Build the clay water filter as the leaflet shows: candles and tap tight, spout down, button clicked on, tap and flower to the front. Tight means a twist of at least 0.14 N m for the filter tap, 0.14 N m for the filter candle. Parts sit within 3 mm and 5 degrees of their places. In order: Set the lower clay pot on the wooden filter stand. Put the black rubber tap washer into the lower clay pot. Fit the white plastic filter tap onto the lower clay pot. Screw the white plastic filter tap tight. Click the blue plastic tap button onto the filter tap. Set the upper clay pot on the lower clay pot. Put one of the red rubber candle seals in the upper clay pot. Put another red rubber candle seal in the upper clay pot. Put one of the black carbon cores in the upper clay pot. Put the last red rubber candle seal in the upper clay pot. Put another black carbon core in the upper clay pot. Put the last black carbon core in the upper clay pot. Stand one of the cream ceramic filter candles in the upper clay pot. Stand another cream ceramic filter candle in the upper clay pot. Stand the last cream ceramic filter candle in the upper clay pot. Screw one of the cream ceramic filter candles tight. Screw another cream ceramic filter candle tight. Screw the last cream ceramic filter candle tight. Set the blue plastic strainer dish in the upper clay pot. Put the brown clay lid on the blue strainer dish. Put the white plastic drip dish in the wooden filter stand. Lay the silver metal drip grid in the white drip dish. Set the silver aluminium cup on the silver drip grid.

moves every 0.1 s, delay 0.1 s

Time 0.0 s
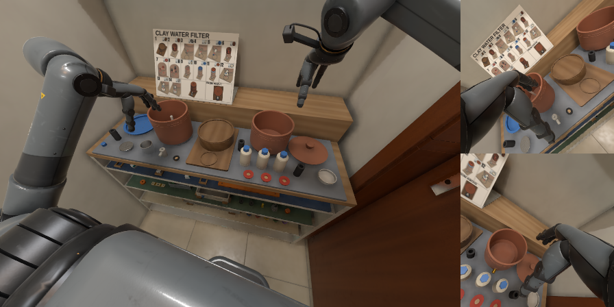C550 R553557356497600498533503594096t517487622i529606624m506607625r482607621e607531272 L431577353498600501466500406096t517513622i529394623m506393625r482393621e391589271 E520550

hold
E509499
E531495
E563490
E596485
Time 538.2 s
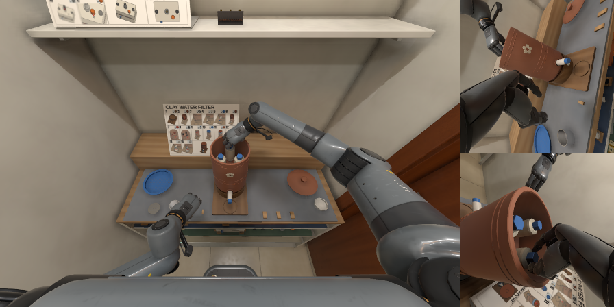C550 R501636378472588539418499442009t517528624i525564624m506544573r487540565e580578303 L461657308468588535443511419020t517479624i526428625m506456574r487460566e392598219 E500550

R499500500500511500500t502515496m500500497r500500497
R499500500500515499500m500500497r500500497
R499500500501517499500t502513497i499489497m500500497r500500497
R499500500501517500500t502514496i499487496m500500497r500500497
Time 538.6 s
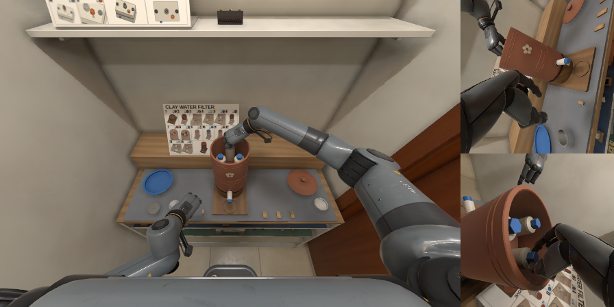C550 R501636378480588543409500458009t516528624i525563624m506544569r487540561e586578301 L461657308468588535443511419020t517479624i526428625m506456574r487460566e392598219 E500550

R499500500500517500500m500500497
R499500500500517500500m500500497r500501498
R498500500501517500500i499488496m500500497
R498500500501517500500e505501497
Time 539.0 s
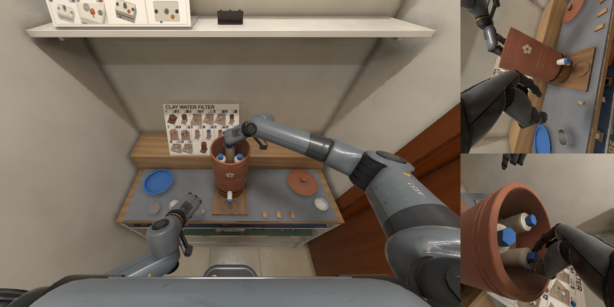C550 R501636378491588547401499483008t516529623i525563624m506544566r487541558e590578299 L461657308468588535443511419020t517479624i526428625m506456574r487460566e392598219 E500550

R498500500500517500500t503515496m500501498r500501499
R498500501500517500500
R498500501500517500500
R498500500500517500500r500501499
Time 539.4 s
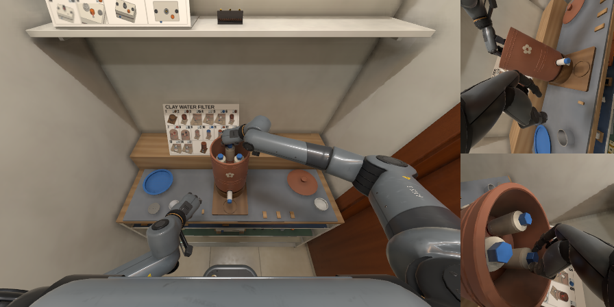C550 R501636378503588547400499509009t516528624i525563624m506545563r487542557e590582297 L461656308468588535443511419020t517479624i526428625m506456574r487460566e391598219 E500550

R498500500501517499500
R498500501501517499500
R498500501500516500500
R498500501500513500500
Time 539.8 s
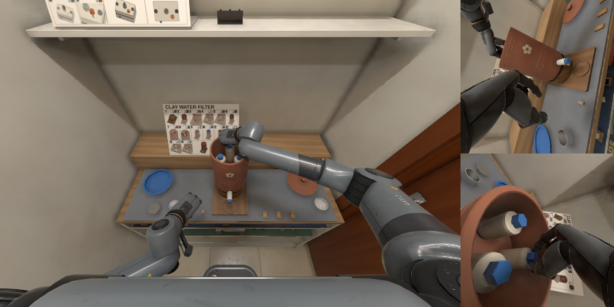C550 R501636378515588545406499534009t516528624i525563624m506545563r486543556e586590294 L461656308468588535443511419020t517479624i526428625m506456574r487460566e391598219 E500550

R499500501500508500500
hold
hold
R499500500500500499500t503512497i499492497
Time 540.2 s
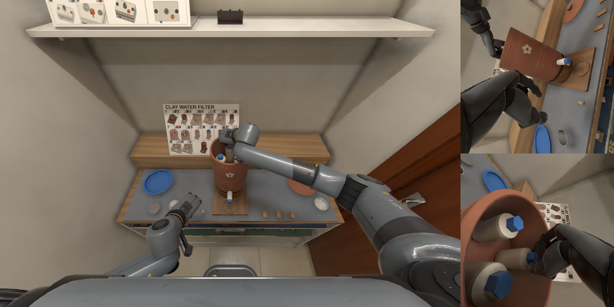C550 R501636378519588543410499543009t516528624i525563624m506545563r486543556e585592293 L461656308468588535443511419020t517479624i526428625m506456574r487460566e392598219 E500550

Rt501504499i500497499
Rt500499500i500501500
Rt500499500i500501500
Rt500499500i500502500
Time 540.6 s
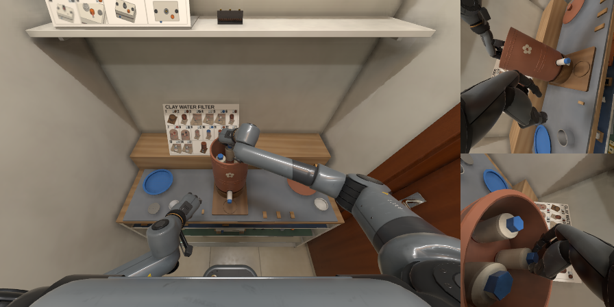C550 R501636378520588544410499543011t515526624i525563624m506545563r486543556e584592293 L461656308468588535443511419020t517479624i526428625m506456574r487460566e391598219 E500550

Rt500499500i500503500
Rt500498499
hold
Rt501498500
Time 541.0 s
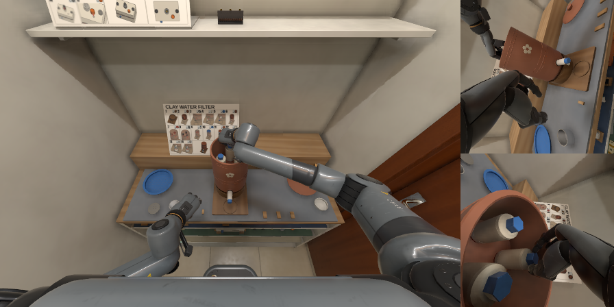C550 R501636378520588543410499543016t515524623i525566624m506545563r486543556e584592293 L461657308468588535443511419020t517479624i526428625m506456574r487460566e392598219 E500550

Rm500500501r500500501
R500500500500499500500i500502500m500499505r500499505
R501500500500495500500t501501500m500500506r500497506
R501500500500491500500i500502501m500500506r500498507
R501500500500486500500m500500506r500499505
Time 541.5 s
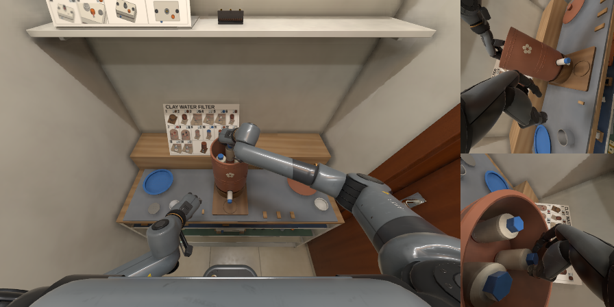C550 R501636378518588544408499538017t516523624i525568624m506545568r487541561e586591294 L461657308468588535443511419020t517479624i526428625m506456574r487460566e392598219 E500550

R501500499500483500500m500499505r500500504
R501500499500482500500m500499504
R501499500499482500500
R502500500499482500500
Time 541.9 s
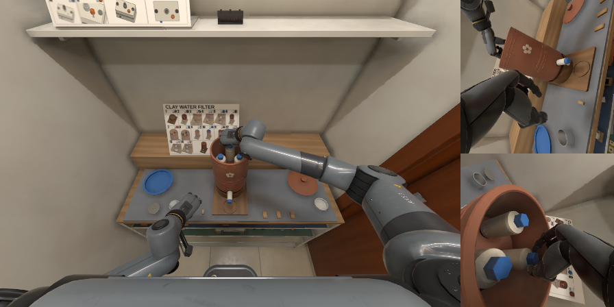C550 R501636378506588548401500513016t517523623i525569625m506544574r487540566e590582297 L461657308468588535443511419020t517479624i526428625m506456574r487460566e392598219 E500550

R502500500500482500500
R501500500500482500500
R502499501499483500500
R501499500499482500500
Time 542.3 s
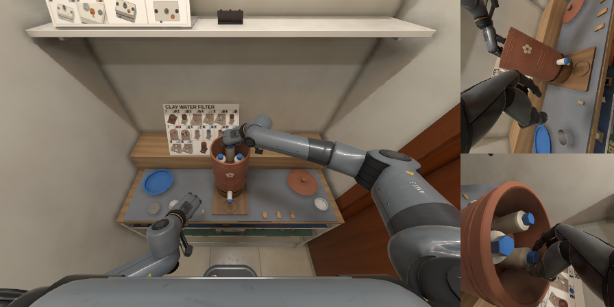C550 R501636378493588548401500486016t517523623i525569625m506544575r487540566e590574301 L461657308468588535443511419020t517479624i526428625m506456574r487460566e392598219 E500550

R500499500499482500500
R501500499499482500500
R501500499500481500500e486501506
R501500500500482500500e484500507
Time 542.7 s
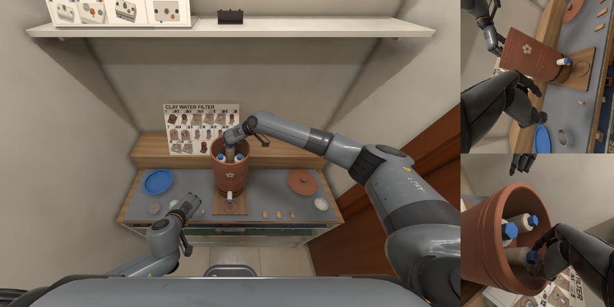C550 R501636378481588544408500460016t517523623i525569625m506544575r487540566e585575303 L461657308468588535443511419020t517479624i526428625m506456574r487460566e392598219 E500550

R500500501500483500500e482501508
R500500501500486500500
R501500501500490500500
R501500500499494500500
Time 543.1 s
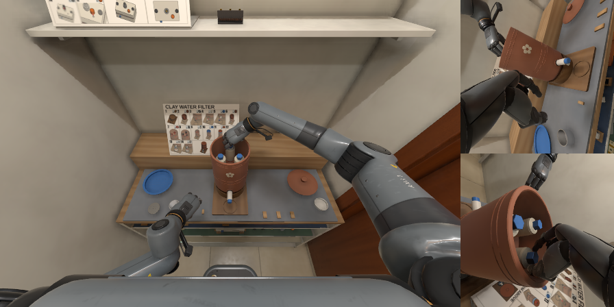C550 R501636379470587538420500439016t517523623i525569625m506544575r487540566e579575305 L461656308468588535443511419020t517479624i526428625m506456574r487460566e392598219 E500550

hold
hold
Rt500503500i500496500
Rt500505500i499494500
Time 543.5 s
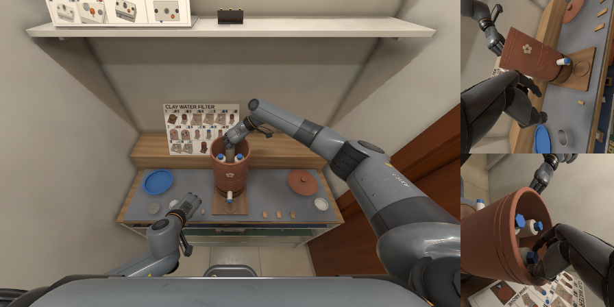C550 R501636378469588536423499437016t517523623i525569625m506544575r487540566e578575306 L461656308468588535443511419020t517479624i526428625m506456574r487460566e392598219 E500550

Ri499494500
Rt500504500i499494500
Rt500502500i499496499
Rt501507498i499491497m500500498r500500499
R500500500501501500500t501513497i499486495m500500497r500500497
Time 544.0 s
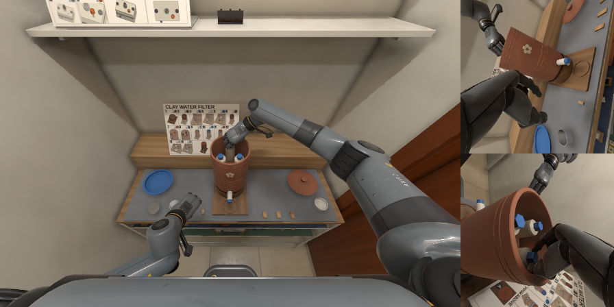C550 R501636378469588536423499437010t517527624i525564626m506544575r487540566e578575306 L461656308468588535443511419020t517479624i526428625m506456574r487460566e392598219 E500550

R500500500500505500500t502514496i499485495
R500500500500509500500t502515496i499484495m500500497r500500497
R500500500500514500500t502515496m500500497r500500497
R499500500500517499500m500500497
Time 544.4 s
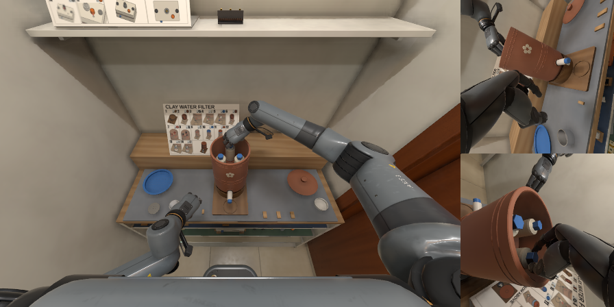C550 R501636378473588539417499445009t516528623i525563625m506544571r487540563e582575304 L461656308468588535443511419020t517479624i526428625m506456574r487460566e392598219 E500550

R499500500501518499500m500500497r500500497e516494495
R499501500501518500500e515492496
R500501501500518500500m500500497r500501497
R500501501500518500500
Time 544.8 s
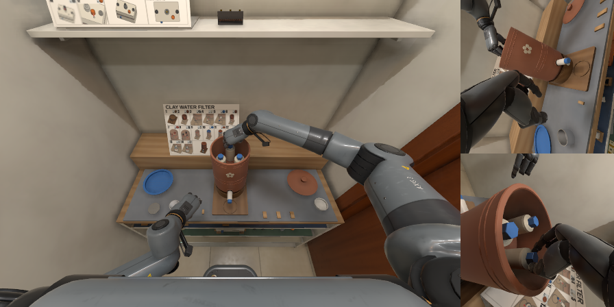C550 R501636378485588545405499470009t516528623i525562625m506544568r487540560e589572302 L461657308468588535443511419020t517479624i526428625m506456574r487460566e392598220 E500550

R499501501501518500500m500500497r500501498
R499501500501518500500
R499501500500518500500
R499501500500518500500m500501499r500501499
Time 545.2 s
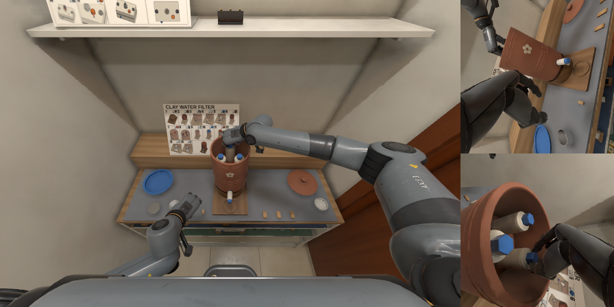C550 R501636378498588548400499497009t516528623i525562625m506544564r487541557e591573301 L461657308468588535443511419020t517479624i526428625m506456574r487460566e392598219 E500550

R498500500500518499500
R498500501500518499500
R499500501500518500500
R499500501500518500500
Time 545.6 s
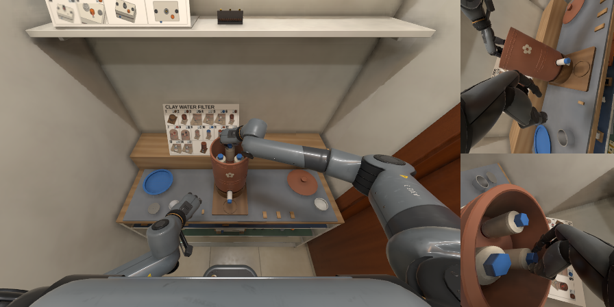C550 R501636378511588546403499524009t516527624i525562625m506545564r486542557e589583297 L461657308468588535443511419020t517479624i526428625m506456574r487460566e391598219 E500550

R499500501500515499500
R499500501501510499500
R500500500501506499500
R500500500
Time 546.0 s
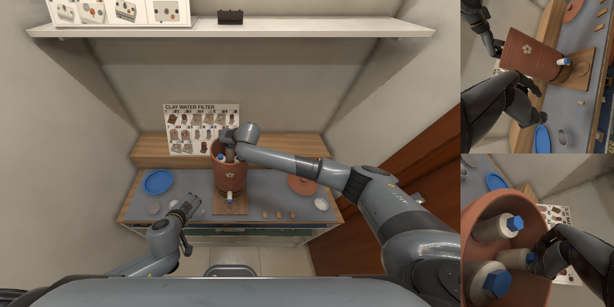C550 R501636378519588544409499542009t515527624i525561625m506545564r486542557e586588296 L461657308468588535443511419020t517479624i526428625m506456574r487460566e392598219 E500550

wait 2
Rt502508499i499493498
Rt500499500i500499500
Ri500501500
Rt500499500i500502500
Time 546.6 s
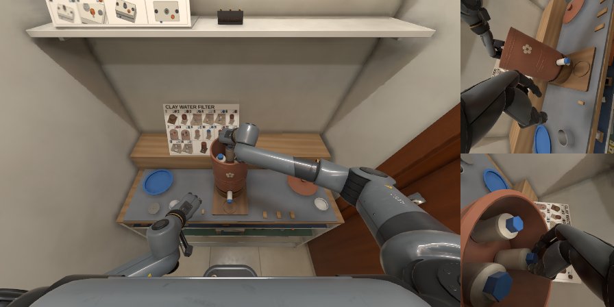C550 R501636378520588544410499543011t515525624i525562626m506545564r486542557e586588296 L461657308468588535443511419020t517479624i526428625m506456574r487460566e392598219 E500550

Rt500499500i500502500
Rt500498500i500503500
Rt501495500i501507500m500499504r500499504
Rt501497500i500506500m500499507r500499505
Rt501500500m500498507r500500506
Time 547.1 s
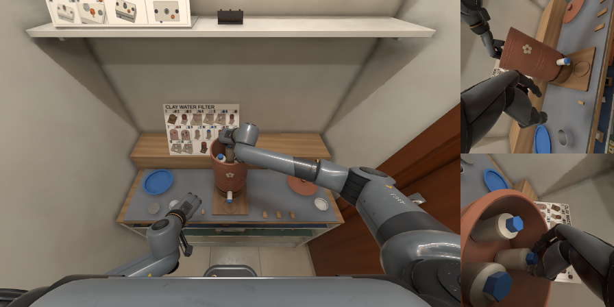C550 R501636378520588544410500543017t515522624i525568625m506544566r487542558e586588296 L461657308468588535443511419020t517479624i526428625m506456574r487460566e392598219 E500550

Rt501502500i500501500m500500506r500499506
R500500500500497500500m500501505
R501500500500493500500r500499503
R501500499500489500500
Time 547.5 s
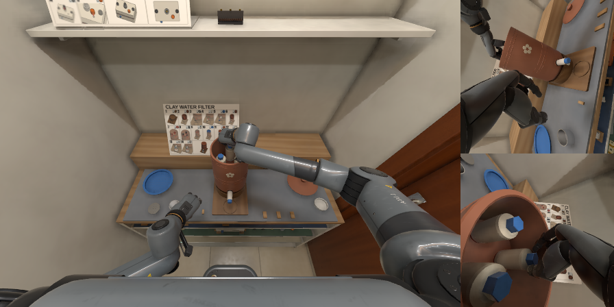C550 R501636378519588544408500540017t516523624i526570626m506544574r487540565e587587296 L461657308468588535443511419020t517479624i526428625m506456574r487460566e392598219 E500550

R501500499500485500500r500500501e511480506
R501500500499482501500e510475508
R502499500499482501500e508474509
R502499500500482500500
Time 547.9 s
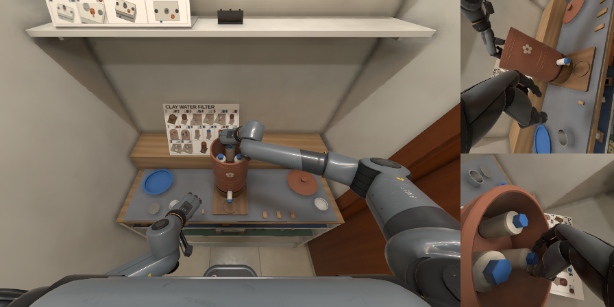C550 R501636378508588547401499517017t517523624i526570626m506544575r487540566e591577299 L461656308468588535443511419020t517479624i526428625m506456574r487460566e392598219 E500550

R502500500500482500500
R502500500499482500500
R502500500499483500500
R501499500500483500500
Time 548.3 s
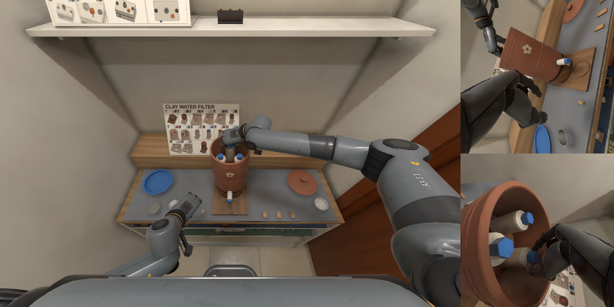C550 R501636378495588548401500490017t517523624i526570626m506544575r487540566e590566303 L461656308468588535443511419020t517479624i526428625m506456574r487460566e392598219 E500550

R500499499500482500500
R500500499499481500500
R501500500499481500500
R500500500499482500500
